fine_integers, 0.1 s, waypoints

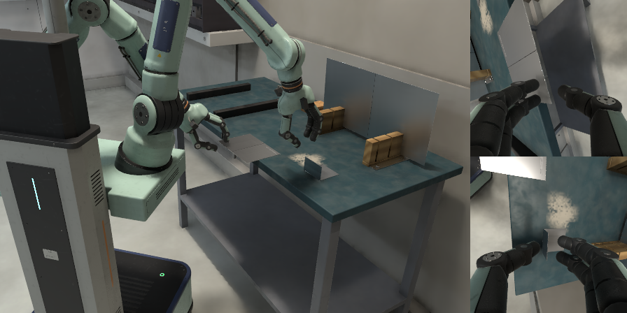R 189 -641 926, 23 -22 -95, 67 -67 32, 28, tips 0 -26 177, 15 25 178, -15 24 178. L 323 -327 812, 32 -59 -74, -36 65 -67, 30, tips 0 27 177, 15 -25 178, -15 -25 178. Camera -994 -728 1451, 86 22 -45, 25 -97 1
18874,-64053,92618,26242,10794,1838,2812,0,-2617,17696,1517,2451,17765,-1517,2437,17825,32310,-32736,81151,-6979,26871,-10362,3000,0,2729,17680,1517,-2521,17845,-1517,-2522,17845

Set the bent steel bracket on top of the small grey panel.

17165,-65495,92245,25934,10702,1940,2796,0,-2672,17714,1517,2460,17760,-1517,2436,17759,31747,-33921,80914,-6967,26856,-10379,2980,0,2674,17712,1517,-2511,17850,-1517,-2512,17850
